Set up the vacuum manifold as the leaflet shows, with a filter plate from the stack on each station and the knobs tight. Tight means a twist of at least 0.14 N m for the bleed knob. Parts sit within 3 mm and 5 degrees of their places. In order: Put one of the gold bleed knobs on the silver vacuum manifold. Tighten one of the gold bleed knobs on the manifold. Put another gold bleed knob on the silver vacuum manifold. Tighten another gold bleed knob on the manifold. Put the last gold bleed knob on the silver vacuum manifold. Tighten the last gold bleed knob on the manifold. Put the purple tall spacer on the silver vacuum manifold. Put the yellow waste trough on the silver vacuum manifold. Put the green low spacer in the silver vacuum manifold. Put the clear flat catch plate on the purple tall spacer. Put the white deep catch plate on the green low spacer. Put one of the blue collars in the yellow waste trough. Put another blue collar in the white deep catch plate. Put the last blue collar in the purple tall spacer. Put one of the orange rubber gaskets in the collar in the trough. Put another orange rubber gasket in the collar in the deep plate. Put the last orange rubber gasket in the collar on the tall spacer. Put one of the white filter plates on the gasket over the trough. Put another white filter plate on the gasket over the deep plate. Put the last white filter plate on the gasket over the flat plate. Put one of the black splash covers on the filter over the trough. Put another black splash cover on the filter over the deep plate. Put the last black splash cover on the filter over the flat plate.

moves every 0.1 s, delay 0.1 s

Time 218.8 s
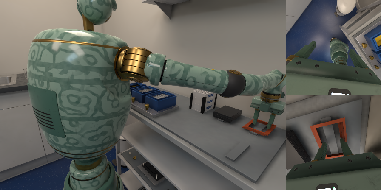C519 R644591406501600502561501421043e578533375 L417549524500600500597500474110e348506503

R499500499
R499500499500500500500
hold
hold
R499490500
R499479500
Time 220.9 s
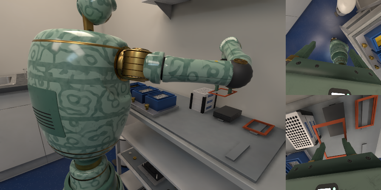C519 R604559436501600501561500420055e578524370 L417549524500600500597500474110e348506503

R457501535
R457501535
R457500535
R458499534
R457499534501500500500
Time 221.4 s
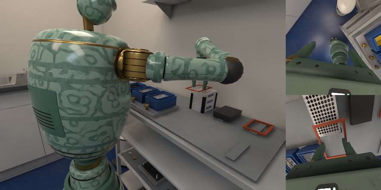C519 R579560454501600501561500420055e579524384 L417549524500600500597500474110e348506503

R458500534
R458500534e494499538
R458499534e491500540
R458499534e488499542
R457500534
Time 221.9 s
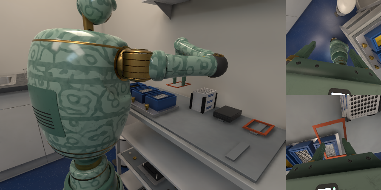C519 R556560472501600501560500420055e575522404 L417549524500600500597500474110e348505503

R458500533
R458499534
R457500534e476498541
R458500534e473500540
R458500534e470499539
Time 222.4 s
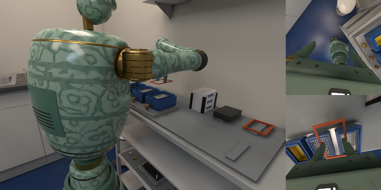C519 R532560489500600500560500420055e564520427 L417549524500600500597500474110e348505503

R458499534e467498537
R458499534e463498535
R458500533e460499533
R458500533501500501500e456500532
R459502533
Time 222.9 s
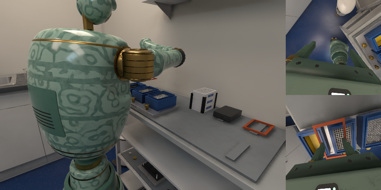C519 R508560507500600500560500420055e543519446 L417549524500600500597500474110e348505503

R461506532
R471517524501500500500
R484527514
R495526506
R500517502
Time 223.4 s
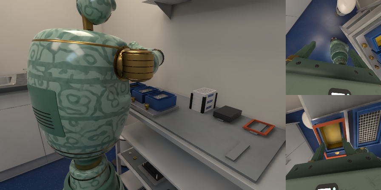C519 R489567521500600500560500420055e521522456 L417549524500600500597500474110e348505503

R501508500
hold
hold
hold
R500500500
R499502499
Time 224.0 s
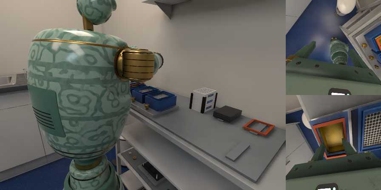C519 R489572521499600501560501420055e521525456 L417549524500600500597500474110e348505503

R499504498
R500505499
R501505500
R500505499
R500505499
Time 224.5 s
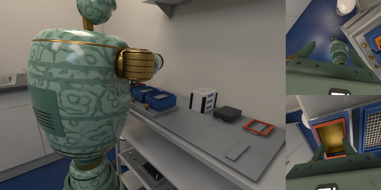C519 R489574521499600501560501420055e521526456 L417549524500600500597500474110e348505503

R500504499
R500503500
hold
R500500500
hold
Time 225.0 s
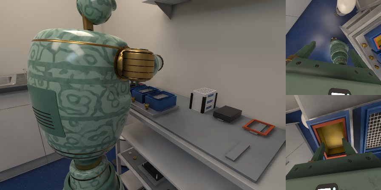C519 R489576521499600501560501420055e521527456 L417549524500600500597500474110e348505503

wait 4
R500500499500500500488
hold
hold
R500499500
hold
hold
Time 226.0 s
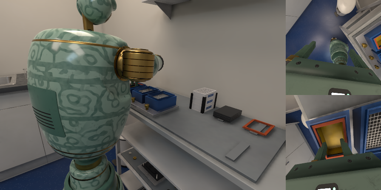C519 R489576521499600501560501420043e521527456 L417549524500600500597500474110e348505503

R500498499
R500490499
R501480499
R504469496
R510464491
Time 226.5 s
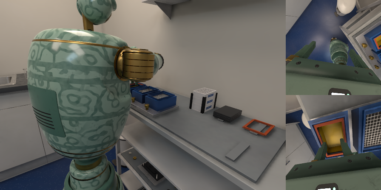C519 R490572521499600501560501420043e521525456 L417549524500600500597500474110e348505503

R523473481
R536486472
R542495467
R543499465
R541500465
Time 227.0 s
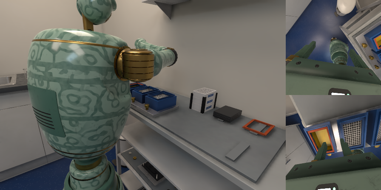C519 R504560510500600502560502420043e540519448 L417549524500600500597500474110e348506503

R541500465499500500500e538505466
R543500465e534506465
R544501465e532504462
R542500465e528502461
R542500464e525503460
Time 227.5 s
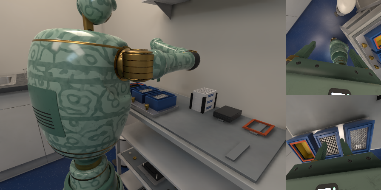C519 R528560493500600502560502420043e562521430 L417549524500600500597500474110e348506503

R542500465e522503459
R543501464e519504458
R543500465e516503458
R542500465e512503461
R542501465
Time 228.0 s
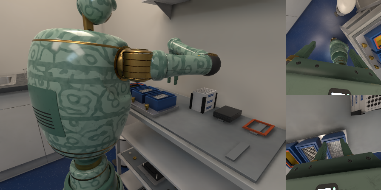C519 R552560475500600502560502420043e574522408 L417549524500600500597500474110e348506503

R543500465
R542500465
R542500465
R541500465
R542500465
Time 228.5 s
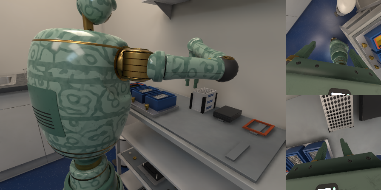C519 R576560457500600502561502420043e579523387 L417549524500600500597500474110e348505503

R542499465
R541499466
R540500466
R541500465
R541500465
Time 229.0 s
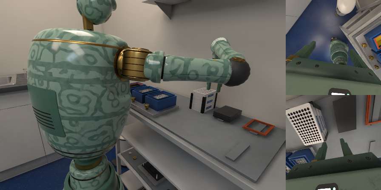C519 R600560440500600502561502420043e579523372 L417549524500600500597500474110e348505503

R541500466
R541500466
R541500466499499499500
R541500466
R540501467500500499500
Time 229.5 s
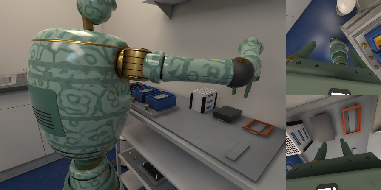C519 R624560422500600502561502421043e578523368 L417549524500600500597500474110e348505503

R538508469
R533519473
R519535484
R507546494
R502546498
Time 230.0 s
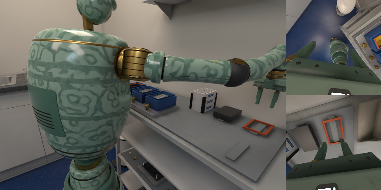C519 R642569408500600503561502421043e579525374 L417549524500600500597500474110e348505503

R500540500
R500528501
R500517501
R499507500
hold
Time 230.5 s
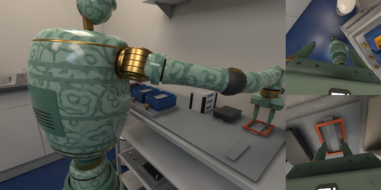C519 R643587408501600502561501421043e578532374 L417549524500600500597500474110e348505503

hold
hold
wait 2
R500505500
R499510499
R499510499
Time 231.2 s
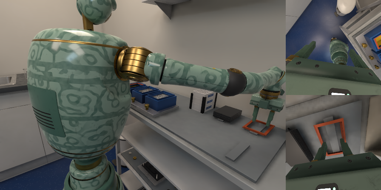C519 R643589408501600502561501421043e578532374 L417549524500600500597500474110e348505503

R500508499
hold
R500501500499500500517
R499500499
hold
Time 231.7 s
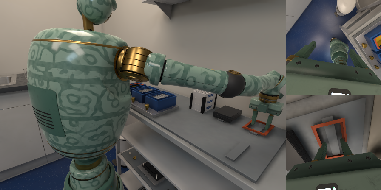C519 R643593408501600502561501421055e577534375 L417549524500600500597500474110e348505503

hold
hold
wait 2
R499490500
R500479500
R500465500
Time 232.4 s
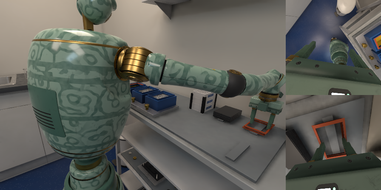C519 R643590407501600502561501421055e578533374 L417549524500600500597500474110e348505503

R500455500
R499449501
R497449503
R485458512
R472470521
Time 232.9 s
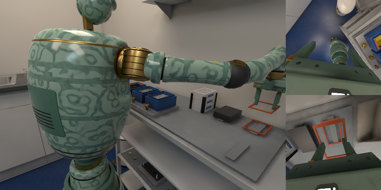C519 R641565408501600502561501421055e579525373 L417549524500600500597500474110e348505503

R463485527
R457496531
R455501532
R455501532
R454500532
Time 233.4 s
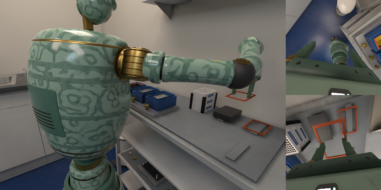C519 R619560423502600501561499421055e578524366 L417549524500600500597500474110e348505503

R454500533
R455500533
R455500532
R453500533501500501500
R454500533
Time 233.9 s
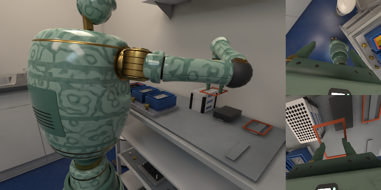C519 R594559439501600501561500421055e578524370 L417549524500600500597500474110e348505503

R454500532
R454500532
R454500533
R454500533
R455500531e498501536
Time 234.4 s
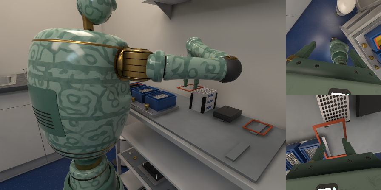C519 R568560456501600501561500421055e579523385 L417549524500600500597500474110e348505503

R455500531e495502540
R455500532
R455499531501500501500
R454499531
R455500531e484498543
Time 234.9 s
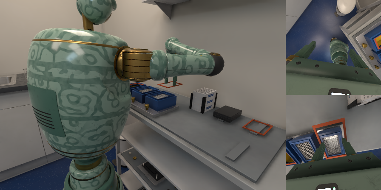C519 R543560472500600501561500421055e575522406 L417549524500600500597500474110e348505503

R456499531e480499544
R455500532e477498542
R456501531e474499540
R458505529e473503537
R468518522
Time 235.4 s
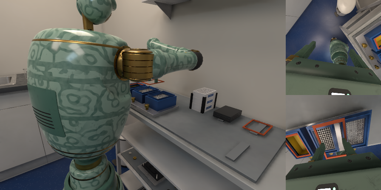C519 R518560488500600500561500421055e562520429 L417549524500600500597500474110e348505503

R482528514
R493525505
R498517501
R501508500
hold
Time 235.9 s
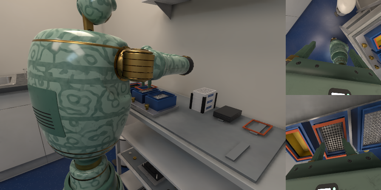C519 R510571493500600501561501421055e555527437 L417549524500600500597500474110e348505503

R500500499
hold
hold
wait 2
R501502500
R501504500
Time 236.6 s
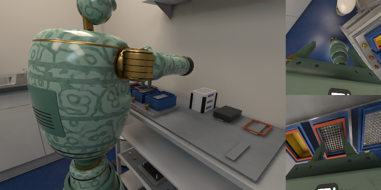C519 R510572493499600501561501421055e555528437 L417549524500600500597500474110e348506503

R501505499
R500505499
R500505499
R500505500
R500504500
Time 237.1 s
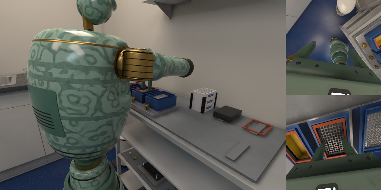C519 R511575493499600501561501421055e555530436 L417549524500600500597500474110e348506503

R500504499
hold
R500499499
hold
hold
R499500500
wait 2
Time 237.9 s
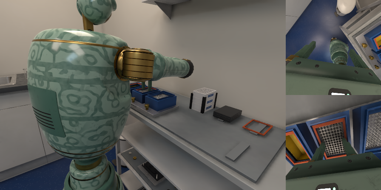C519 R511576493500600501561501421055e555531436 L417549524500600500597500474110e348506503

R500500500500500500488
hold
R500499500500499500497
R500499499
hold
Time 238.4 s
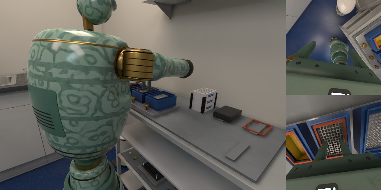C519 R511576493500600501561501421041e555531436 L417549524500600500597500474110e348506503

hold
R500498500
R500490500
R500480499
R505469496
R512463492
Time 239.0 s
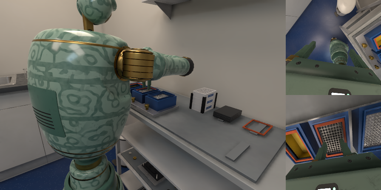C519 R511572493500600501561501421041e555527437 L417549524500600500597500474110e348506503

R525472482e518482480
R537487473e525496468
R544495469e527502460
R545499469e524503459
R544500468e521504458
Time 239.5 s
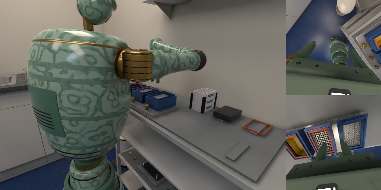C519 R526560483500600502561501421041e566520424 L417549524500600500597500474110e348506503

R544500468e518504457
R545500468e515503456
R545501467e511503459
R545501467e508504460
R544500468
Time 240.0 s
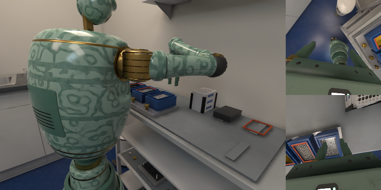C519 R552560467500600502562502421041e576522401 L417549524500600500597500474110e348506503

R545500468
R545500468
R544500468
R544500467
R545500468
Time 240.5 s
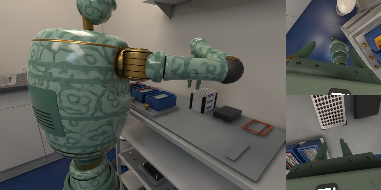C519 R577560451499600502562502421041e579523380 L417549524500600500597500474110e348505503

R545500468
R544500468
R543500468
R543500469
R543500469499501500500
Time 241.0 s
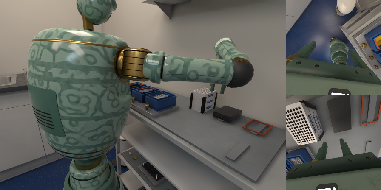C519 R602560434500600502562502421041e578523368 L417549524500600500597500474110e348505503

R543500468
R543500469
R543499469
R542501470
R538511473
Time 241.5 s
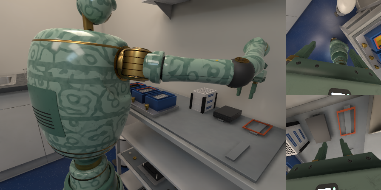C519 R627560418499600502561502421041e578523368 L417549524500600500597500474110e348505503

R533522476
R521537485
R507547495
R501547500
R500541501
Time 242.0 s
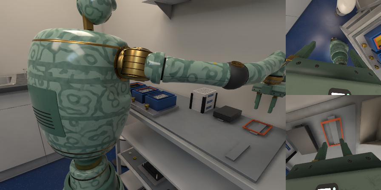C519 R642575409499600502561502421041e578528375 L417549524500600500597500474110e348505503

R500529501
R499517500
R499507500
hold
hold
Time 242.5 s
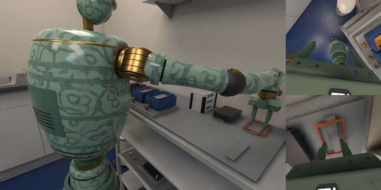C519 R642589409500600502561501421041e578533375 L417549524500600500597500474110e348505503

hold
hold
R499505499
R499510499500500499500
R499510499
R499508499
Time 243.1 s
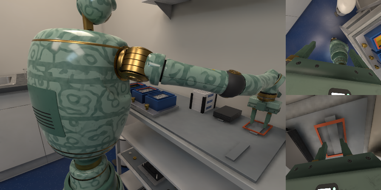C519 R642592409501600502561501421041e577534374 L417549524500600500597500474110e348505503

hold
R500501500500500500519
R500500499
R499500499
hold
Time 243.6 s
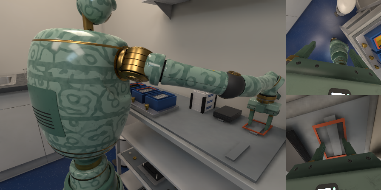C519 R642594409501600502561501421055e577534374 L417549524500600500597500474110e348505503

hold
R500490500
R500478500
R500464500
R499455500
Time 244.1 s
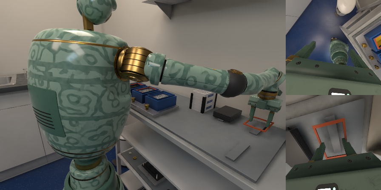C519 R642587408501600502561500421055e578533373 L417549524500600500597500474110e348505503

R499448501
R497448503
R485457510
R470469518
R460484523
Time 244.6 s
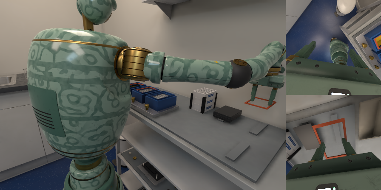C519 R637562411502600502561500421055e578524371 L417549524500600500597500474110e348505503

R454495527
R451500528
R451500528
R451500528
R450500529
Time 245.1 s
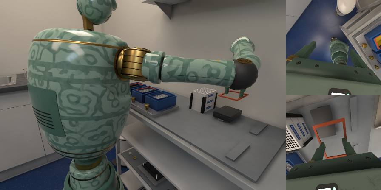C519 R611559424502600501561499421055e577523363 L417549524500600500597500474110e348505503

R451501529
R451501529
R450500529
R450500529
R451500528
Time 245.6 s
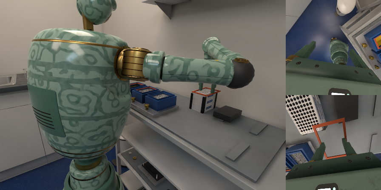C519 R583560438501600501561500421055e578523368 L417549524500600500597500474110e348505503

R451500528
R450500528
R450500528501499501500
R450500528
R450500528e497500544
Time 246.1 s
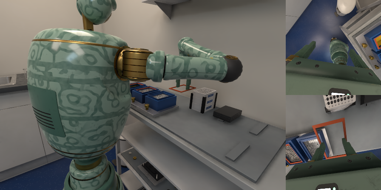C519 R556560452501600501561500421055e579523384 L417549524500600500597500474110e348505503

R451501528e495501544
R454505526e492502543
R466516520
R478528512
R490526505
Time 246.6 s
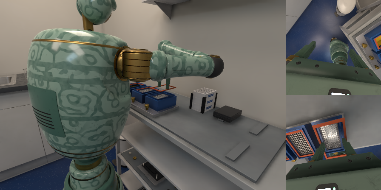C519 R533565464501600500561500421055e575524406 L417549524500600500597500474110e348505503

R497517501
R500508500
R500503500
hold
hold
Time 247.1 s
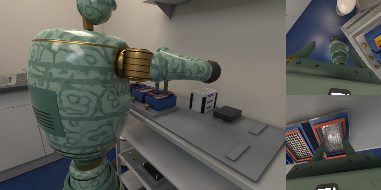C519 R532572465500600501561500421055e574530408 L417549524500600500597500474110e348506503

hold
R500501499
R500504498500501501500
R499505499
R499505499500500500500
R500504499
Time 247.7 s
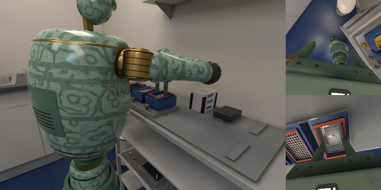C519 R532574465499600501561501421055e574531407 L417549524500600500597500474110e348506503

R500505500
R500505500
R500504499
R500502499
hold
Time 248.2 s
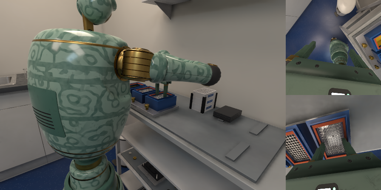C519 R532576465500600501561501421055e573533407 L417549524500600500597500474110e348506503

hold
R499501500500500500490
R499501500500500500490
R500500500500500500497
hold
hold
